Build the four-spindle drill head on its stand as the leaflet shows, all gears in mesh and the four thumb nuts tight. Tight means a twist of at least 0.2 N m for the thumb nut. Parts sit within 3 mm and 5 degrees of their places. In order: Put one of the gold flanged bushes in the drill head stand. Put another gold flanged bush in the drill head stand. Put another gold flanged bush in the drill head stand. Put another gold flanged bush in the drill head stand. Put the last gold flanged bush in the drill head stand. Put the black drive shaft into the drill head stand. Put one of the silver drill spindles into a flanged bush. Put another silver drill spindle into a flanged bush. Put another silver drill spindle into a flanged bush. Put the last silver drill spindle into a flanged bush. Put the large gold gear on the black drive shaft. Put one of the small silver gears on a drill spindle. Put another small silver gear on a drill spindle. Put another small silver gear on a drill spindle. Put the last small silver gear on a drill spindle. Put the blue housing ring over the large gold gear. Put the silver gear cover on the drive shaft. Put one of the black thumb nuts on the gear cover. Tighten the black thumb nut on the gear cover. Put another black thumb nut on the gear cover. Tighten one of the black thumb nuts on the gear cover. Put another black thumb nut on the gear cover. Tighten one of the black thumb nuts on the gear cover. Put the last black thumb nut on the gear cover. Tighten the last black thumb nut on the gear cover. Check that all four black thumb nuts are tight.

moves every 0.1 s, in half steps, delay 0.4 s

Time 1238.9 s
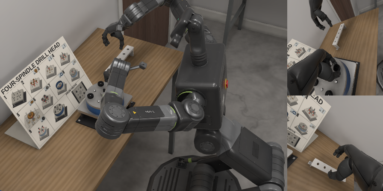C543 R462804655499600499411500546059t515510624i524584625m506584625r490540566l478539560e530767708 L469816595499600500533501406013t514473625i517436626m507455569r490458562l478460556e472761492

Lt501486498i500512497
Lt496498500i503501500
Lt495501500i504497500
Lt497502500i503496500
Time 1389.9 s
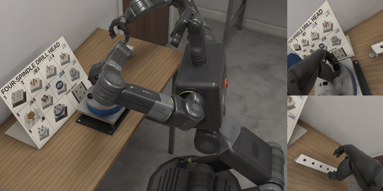C543 R468805671500600498416501554060t514509624i524584626m506584625r490540566l479540559e542774715 L449818604500600500598500482018t514471624i524438626m505438625r490459559l479460554e468751521

L502498496500516500500
L502498496500520500500
L502498499500518500500t502474491i497516495m500510496r499499499
L502498499500512500500t502471489i497518494m500512495l500500499
Lt501473490i497517494m500511496
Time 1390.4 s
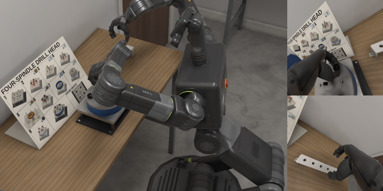C543 R468805671500600498416501554060t514509624i524584626m506584625r490540566l479540559e542774715 L449818604500600499598499478018t515471624i524438626m505438625r490458557l478459552e468751521

Lt501476491i498515494m501509496
hold
Lt500476492m500509496
hold
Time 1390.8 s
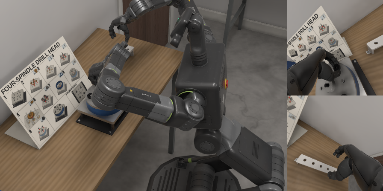C543 R468805671500600498416501554060t514509624i524584626m506584625r490540566l479540559e542774715 L449817604500600499595499468018t516471624i524438626m505439625r489457556l478458551e468753517

hold
hold
hold
hold
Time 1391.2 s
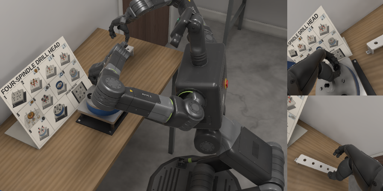C543 R468805671500600498416501554060t514509624i524584626m506584625r490540566l479540559e542774715 L449818604500600499595499468018t516472624i524438626m506439625r489457556l478458551e468753517

hold
L503498497501508502500
L503498497501516502500e501502486
L502498496502520499500e501504483
L500498497500518500500
L500498497500510500500t502474491i497516495m500510496
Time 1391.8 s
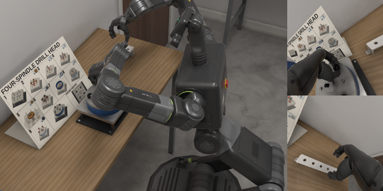C543 R468805671500600498416501554060t514509624i524584626m506584625r490540566l479540559e542774715 L449818604500600499595500468018t515472624i524438626m506439625r489457556l478458551e468753517

L500498497500504500500t502471489i497517494m500511495
Lt502476491i497515494m500509496
Li497515494
hold
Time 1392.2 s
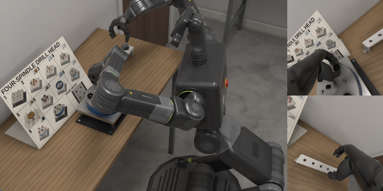C543 R468805671500600498416501554060t514509624i524584626m506584625r490540566l479540559e542773715 L449818604500600500590500456018t515472624i524438626m506438625r489457556l478458551e468753514

hold
hold
hold
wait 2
Lt502474491
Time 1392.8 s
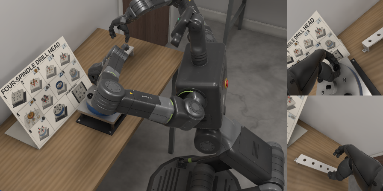C543 R468805671500600498416501554060t514509624i524584626m506584625r490540566l479540559e542773715 L449818604500600500589500455019t515472624i524438626m506439625r489457556l478458551e468754514

Lt502471490i497517494m500510496
L503498497500504500500t503468487i497519493m499512495
L502498499500512500500t503466486i497520492m499513494
L502498499500516500500t503469488i497519493m499512495
L500498497500518500500t502476492i497515495m500509497
L502498496500516500500
Lt502474491i497516494m500509496
Lt502471489i497518493m500511495
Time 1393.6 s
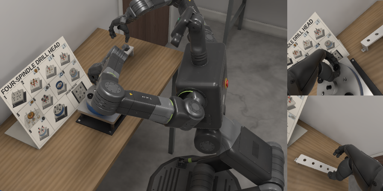C543 R468805671500600498416501554060t514509624i524584626m506584625r490540566l479540559e542773715 L449818604500600499587499451018t515471624i524439626m506439625r489457556l478458551e468754513

Lt502468487i497520492m500512494
Lt501471489i498518493m500511495
Lt501473490m500510496
Li498517493
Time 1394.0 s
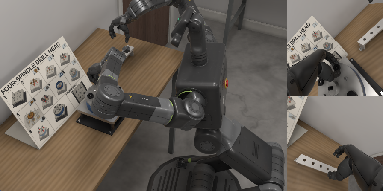C543 R468805671500600498416501554060t514509624i524584626m506584625r490540566l479540559e542773715 L449817604500600499582500443018t516471624i523438626m506439625r489457556l478458551e467756511

Lt501474491i497516494m500509496
Lt501471489i497518493m500511495
Lt502468487i496519492m499512494
Lt502467486i496520492m499513494
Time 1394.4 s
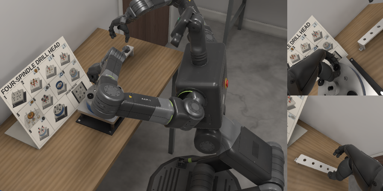C543 R468805671500600498416501554060t514509624i524584626m506584625r490540566l479540559e542773715 L449817604500600499582500443018t515471624i524438626m506439625r489457556l478458551e467756511

Lt502470488i496518493m499512495
L500498497500502500500t504467486i497520492m500513494
L500498497502508499500
L500500497502514499500t503469488i496519493m500512495
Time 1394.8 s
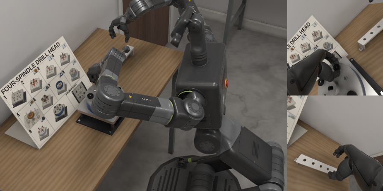C543 R468805671500600498416501554060t514509624i524584626m506584625r490540566l479540559e542773715 L449818604500600499582500443018t514471624i524438626m506438625r489457556l478458551e467756511

L502500499500518500500t502476492i496515495m499509497
L502498499500520500500t503475491i496516494m499509496
Lt503471489i496518493m499511495
Lt504472489
L500498497501502502500t503476492i496516494m500509497
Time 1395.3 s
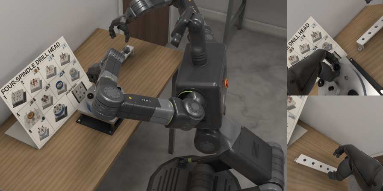C543 R468805671500600498416501554060t514509624i524584626m506584625r490540566l479540559e542773715 L449818604501600500579499439018t514471624i525439626m507438625r489457556l478458551e467757509

hold
L500498497500500500500
Lt503472490i497517493m499510496
Lt504469488i497519492m499511495
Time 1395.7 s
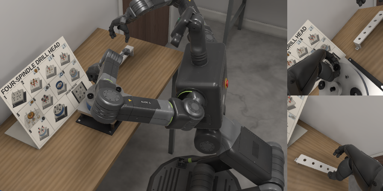C543 R468805671500600498416501554060t514509624i524584626m506584625r490540566l479540559e542773715 L449818604501600500574499433018t514471624i524439626m507438625r489457556l478458551e467758508

Lt504466486i497520492m499513494
hold
Lt503474491i496516494m499509497
Lt503476492i496515494m499508497
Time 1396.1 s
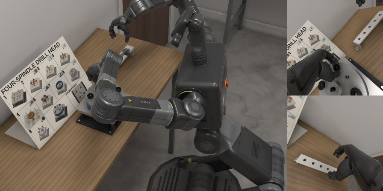C543 R468805671500600498416501554060t514509624i524584626m506584625r490540566l479540559e542773715 L449817604500600500573500432018t515472624i524439626m507438625r489457556l478458551e467759508

hold
Lt504473490i497517494m500509496
Lt503475491i497515494m500508496
L500498497500502500500t504471489i497518493m500510495
L500500497500510500500t504468487i496520492m500512495
L500500497500516500500t505466485i496521491m499513494
L502498499500518500500t504469488i496519492m499511496
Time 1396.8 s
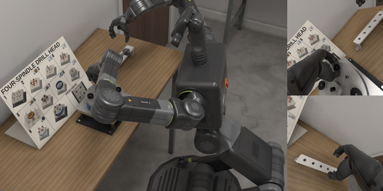C543 R468805671500600498416501554060t514509624i524584626m506584625r490540566l479540559e542773715 L449817604500600500573500432018t515472624i524439626m506439625r489457556l478458551e467759508

L502498499500516500500t504467486i496520491m499512495
L502498499500510500500t503467486e502500496
Lt502475491i497516494m500507497r500499499e503494497
L500498497t502473490i499517494m500508497
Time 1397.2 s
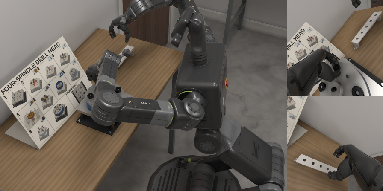C543 R468805671500600498416501554060t514509624i524584626m506584625r490540566l479540559e542773715 L449818604500600500568500427018t516471624i524439626m506439625r489457556l478458551e467760507

Lt502472489i499518493m500509496
Lt501474491i498517494m500508497
Lt501476492m500507497
hold
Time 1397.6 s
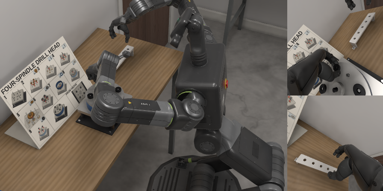C543 R468805671500600498416501554060t514509624i524584626m506584625r490540566l479540559e542774715 L449817604500600499563499423018t516472624i522438626m506439625r489457556l478458551e467760506

Lt501472490i498518493m500509496
Lt501474491i498516494m500507497
Lt500475491
hold
Lt501473490i497517493m500508496
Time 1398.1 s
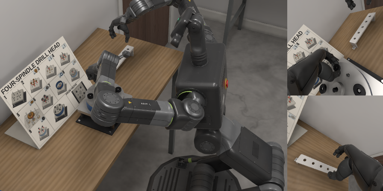C543 R468805671500600498416501554060t514509624i524584626m506584625r490540566l479540559e542774715 L449818604500600499563499423018t516472624i523438626m506439625r490457555l478458550e467760506

L500498497501506502500t502470488i497519492m500510495
L500498497501514502500t503467486i497520492m500512495
L500498497500518500500t503466486
L500498497500518500500i496520492
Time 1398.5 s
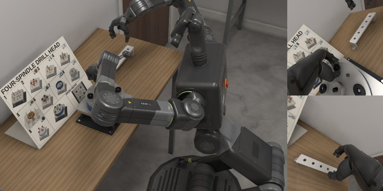C543 R468805671500600498416501554060t514509624i524584626m506584625r490540566l479540559e542774715 L449818604500600499563499423018t515472624i524438626m506439625r490457555l478458550e467760506

L500498497502514499500t503467486m499511495
Lt503468487
L500498497500502500500t503467486m499512495
Li497521491
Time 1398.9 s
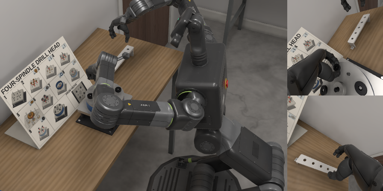C543 R468805671500600498416501554060t514509624i524584626m506584625r490540566l479540559e542774715 L449818604500600500556500417018t515471624i525439626m507439625r490457555l478458550e467761505

hold
hold
hold
hold
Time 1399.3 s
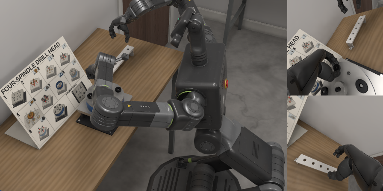C543 R468805671500600498416501554060t514509624i524584626m506584625r490540566l479540559e542774715 L449818604500600500552500414018t515471624i523438626m507439625r490457555l478458550e467763504

hold
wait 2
L502498499500508500500
L502498499500516500500
L502498499500518500500t503470488i496519492m499510496
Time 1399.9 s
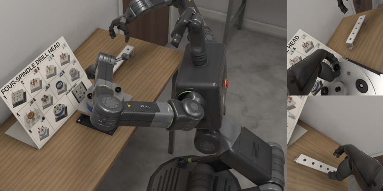C543 R468805671500600498416501554060t514509624i524584626m506584625r490540566l479540559e542774715 L449818604500600500552500415018t515471624i525439626m507439625r490457555l478458550e467763504

L503498497500518500500t502476492i496516494m500507498
L503498497500512500500
Lm500508497
hold
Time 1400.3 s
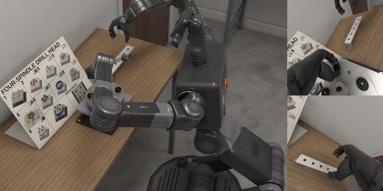C543 R468805671500600498416501554060t514509624i524584626m506584625r490540566l479540559e542774715 L449818604500600500546500411018t515471624i525439626m507439625r490457555l478458550e466764503

hold
L500498497
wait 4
Lt503472490i497518493m499509496
Lt504469488i497520492m499511495
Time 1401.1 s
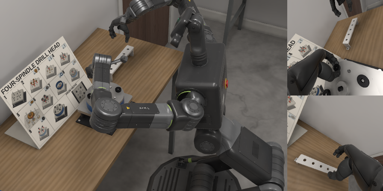C543 R468805671500600498416501554060t514509624i524584626m506584625r490540566l479540559e542774715 L449818604500600500540500408019t515472624i523438626m507438626r490457555l478458550e466765503

L502498496500508500500t504466486i497521491m499512495
L502498496500516500500
L502498496500518500500t503473490i496518493m500509497
L502498499500518500500t503476492i496517494m500508497
L502498499500512500500t503475491i496518493e499504498
Li497517493e500498500
Lt502476491
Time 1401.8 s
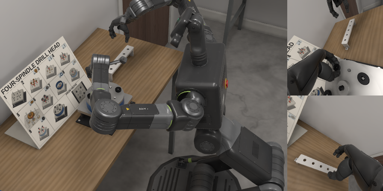C543 R468805671500600498416501554060t514509624i524584626m506584625r490540566l479540559e542774715 L449818604500600500533500406018t515471624i525439626m507438625r490457555l478458550e466766503

R502498499
hold
Li497517494m499507497
hold
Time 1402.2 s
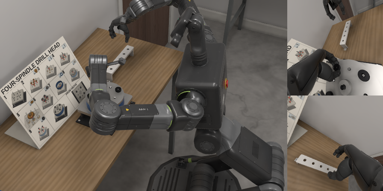C543 R468805671500600498416501554060t514509624i524584626m506584625r490540566l479540559e542774715 L449818604500600500527500404018t516471624i524438626m507438626r490457555l478458550e465767503

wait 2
L500498497500508500500
L500498497500516500500
L500498497502520499500
L502498496502518499500t501476492
L502498496500512500500
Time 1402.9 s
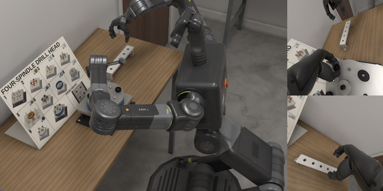C543 R468805671500600498416501554060t514509624i524584626m506584625r490540566l479540559e542774715 L449818604500600500527500404018t515471624i523438626m506438625r490457555l478458550e465767503

Lt501473490i498519492m500509496
Lt501470488i497521491m500511495
Lt501467487i497522491m500512495
Lt502467486
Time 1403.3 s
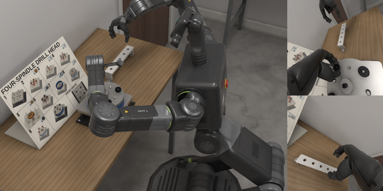C543 R468805671500600498416501554060t514509624i524584626m506584625r490540566l479540559e542774715 L449818604501600500515500401018t516471624i523438626m506438625r490457555l478458550e464770503

hold
Li495522491
hold
hold
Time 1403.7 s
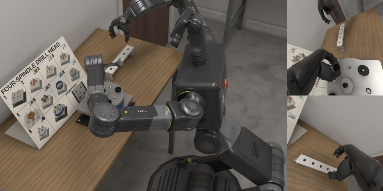C543 R468805671500600498416501554060t514509624i524584626m506584625r490540566l479540559e542774715 L449818604501600500513500401018t515471624i523438626m506438625r490457555l478458550e464771503

L500498497500508500500
L500498497500516500500
L500498497500520500500
L500498497500518500500
L500498497500512500500
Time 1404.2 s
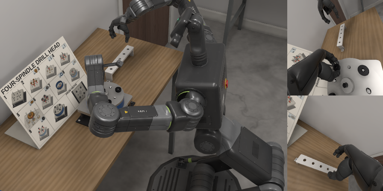C543 R468805671500600498416501554060t514509624i524584626m506584625r490540566l479540559e542774715 L449818604501600500513500401018t514471624i524438626m507438626r490457555l478458550e464771503

hold
hold
hold
hold
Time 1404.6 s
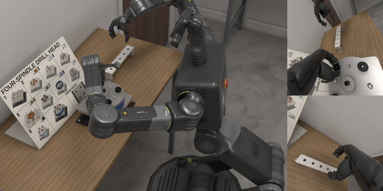C543 R468805671500600498416501554060t514509624i524584626m506584625r490540566l479540559e542774715 L449818604501600500501500400018t515471624i524438626m507438625r490457555l478458550e463773504

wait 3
L503498497500508500500
L502498499500516500500e498502507
L502498499500520500500
L500498497501518502500
L502498496500512500500
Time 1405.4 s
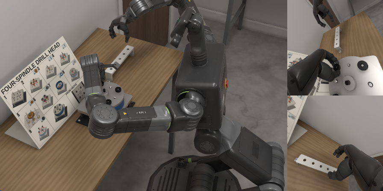C543 R468805671500600498416501554060t514509624i524584626m506584625r490540566l479540559e542774715 L449818604501600500499500400018t515471624i524438626m507438625r490457555l478458550e463774504

hold
hold
hold
hold
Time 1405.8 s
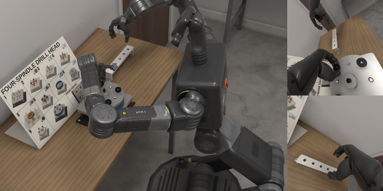C543 R468805671500600498416501554060t514509624i524584626m506584625r490540566l479540559e543773715 L449818604500600500487500401018t516471624i524438626m507438625r490457555l478458550e463775505

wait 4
L502498499500508500500
L502498499500516500500
L500498497500520500500
L503500497500520500500
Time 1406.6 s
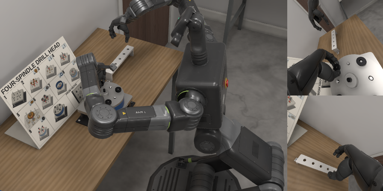C543 R468805671500600498416501554060t514509624i524584626m506584625r490540566l479540559e543773715 L449818604501600500485500401018t516471624i524438626m507438625r490457555l478458550e462775505

Lt500468487i496523490
hold
L502498496500502500500
hold
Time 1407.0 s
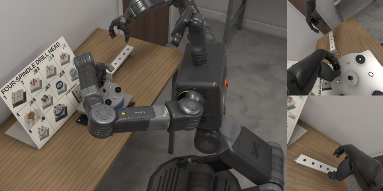C543 R468805671500600498416501554060t514509624i524584626m506584625r490540566l479540559e543773715 L449818604501600500475500403018t517471624i524438626m506439625r490457555l478458550e462777507

hold
hold
Lt499468486m500511495
hold
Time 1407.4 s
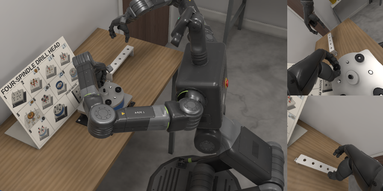C543 R468805671500600498416501554060t514509624i524584626m506584625r490540566l479540559e543773715 L450818604501600500471500404018t517471624i522438626m506439625r490457555l478458550e461778508

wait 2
Lt498474490i498519492m500509496
Lt499490498i499507498m500504499
Lt500501500i500499500m500499500
Lt500501500m500499500
Lt500502500i500499500m500498500
Lt499502500i499499500m500498500
Lt499505500i499495500m500495500r500501501l500500501
Lt499507500i500490499m500490499r500502504l500501504
Lt499505500i501492499m500491499r500502507l501503504
L502498499i501496499m500495500r500502508l501502506
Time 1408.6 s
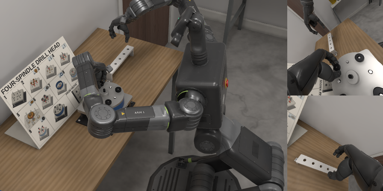C543 R468805671500600498416501554060t514509624i524584626m506584625r490540566l479540559e543773715 L449818604501600500471500404023t517473624i523435626m506436626r490457555l478458550e461778508

Lt499500500i501500500m500499500l501501505
L502498499501492502500i501501500m500501500r500500504l500500504
L502498499501484502500r500500502
L503498497500476500500i500501500l500500501
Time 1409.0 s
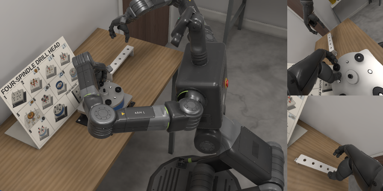C543 R468805671500600498416501554060t514509624i524584626m506584625r490540566l479540559e543773715 L449818604501600500471500404038t516479624i523426625m506426625r490459561l478460554e461778508

L502498499500470500500
L502498499500466500500e510474484
L500496497500464500500
L500496497500462500500
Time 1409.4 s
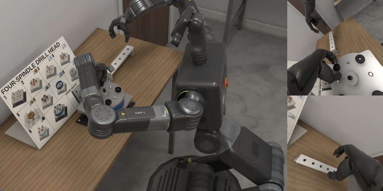C543 R468805671500600498416501554060t514509624i524584626m506584625r490540566l479540559e543773715 L449818604500600500479500402038t515479624i524427625m506427625r490460566l479461559e462777507

L502496499500462500500
L503498497500462500500
L503498497500462500500
L503498497501462502500e511466504
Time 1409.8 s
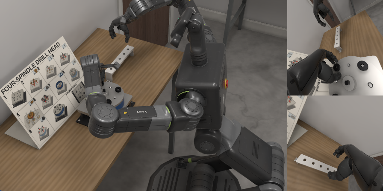C543 R468805671500600498416501554060t514509624i524584626m506584625r490540566l479540559e542774715 L449818604501600500504500400037t515479624i524427625m506427625r490460566l479461559e463773504

L502498499500462503500
L502498499500462500500
L503496500500462500500
L502498499500466500500
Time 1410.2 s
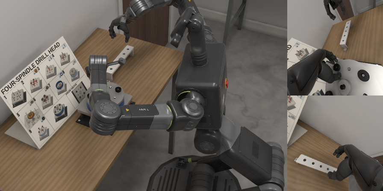C543 R468805671500600498416501554060t514509624i524584626m506584625r490540566l479540559e542774715 L449818604501600500531500405037t515479624i524427625m506427625r490460566l479461559e465767502

L502498499500474500500
L500500497500484500500
L502498496
hold
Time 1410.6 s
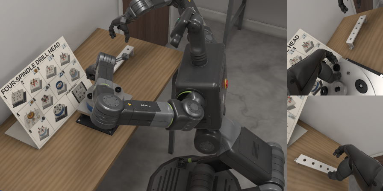C543 R468805671500600498416501554060t514509624i524584626m506584625r490540566l479540559e542774715 L449818604500600500555500417037t515479624i524427625m506427625r490460566l479461559e467761504

hold
L502498499
hold
hold
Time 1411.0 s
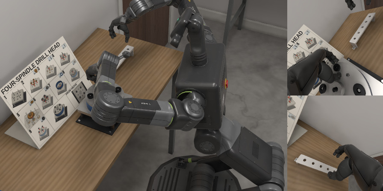C543 R468805671500600498416501554060t514509624i524584626m506584625r490540566l479540559e542774715 L449818604500600500563500423037t515479624i524427625m506427625r490460566l479461559e468759505

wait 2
Lt500498500i500502500m500501500
Lt500495500i500505500m500505500
Li500505500
Lt500495500i500505500m500505500
Lt500496500i500505500m500505500
Lt500496500i500505500m500505500
Lt500501500i500505500m500505500
